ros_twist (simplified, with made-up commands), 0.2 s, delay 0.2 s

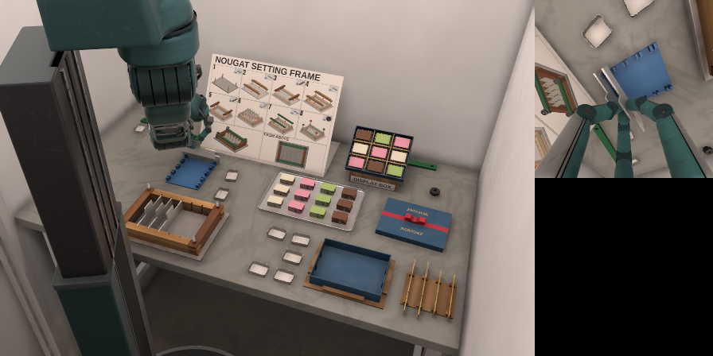R 97 489 93, 0 0 -100, -100 -6 0, 1, tips 0 -8 152, 10 6 152, -6 4 152. Base. Camera 160 -828 1012, 9 77 -63, 99 -12 0

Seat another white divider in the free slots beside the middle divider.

twist: {linear: {x: -0.034, y: -0.152, z: 0.066}, angular: {x: -0.02, y: -0.01, z: 0.68}}
gripper: {position: 0.000}
thumb: {thumb_x: 0.000, thumb_y: 0.000, thumb_z: 0.000}
index: {index_x: 0.000, index_y: 0.000, index_z: 0.000}
middle: {middle_x: 0.000, middle_y: 0.000, middle_z: 0.000}
cmd_vel: {linear: {x: 0.000, y: 0.000}, angular: {z: 0.00}}
